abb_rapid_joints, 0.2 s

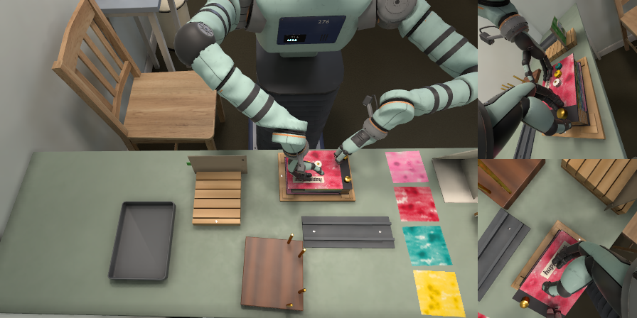R joints 126 44 -117 97 135 -46 173, 548 1 92, 17 80 -57, -12 -56 -82, 35, tips 12 15 104, 20 63 105, 6 63 106. L joints 68 62 -50 122 91 -73 37, 479 101 74, 0 1 -100, -55 83 1, 26, tips 13 -20 105, 20 -58 105, 6 -58 105. Torso joints 152. Base. Camera 892 -163 883, -45 -6 -89, -2 100 -5
T_ROB_R: MoveAbsJ [125.7,44.0,-116.6,96.6,135.2,-46.2,172.6], vmax, fine, tool0;
T_ROB_R: g_MoveTo 35.3;
T_ROB_R: Set_thumb [12.4,15.4,104.1];
T_ROB_R: Set_index [19.8,63.3,105.2];
T_ROB_R: Set_middle [5.7,63.4,105.6];
T_ROB_L: MoveAbsJ [67.6,62.1,-50.0,122.3,90.6,-73.4,36.9], vmax, fine, tool0;
T_ROB_L: g_MoveTo 25.8;
T_ROB_L: Set_thumb [12.8,-19.9,104.7];
T_ROB_L: Set_index [20.2,-58.1,105.1];
T_ROB_L: Set_middle [5.6,-58.5,104.9];
Set_torso [152.4];
Set_base [0.0,0.0,0.0];

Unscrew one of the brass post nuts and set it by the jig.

T_ROB_R: MoveAbsJ [125.8,44.2,-116.6,96.8,134.9,-45.8,172.6], vmax, fine, tool0;
T_ROB_R: g_MoveTo 40.8;
T_ROB_R: Set_thumb [12.3,15.4,104.1];
T_ROB_R: Set_index [19.7,63.3,105.1];
T_ROB_R: Set_middle [5.5,75.0,106.7];
T_ROB_L: MoveAbsJ [68.4,59.5,-47.5,111.8,114.3,-76.2,-1.6], vmax, fine, tool0;
T_ROB_L: g_MoveTo 25.9;
T_ROB_L: Set_thumb [13.4,-19.3,104.7];
T_ROB_L: Set_index [20.1,-57.8,105.0];
T_ROB_L: Set_middle [5.6,-58.8,104.8];
Set_torso [149.7];
Set_base [0.0,0.1,0.0];
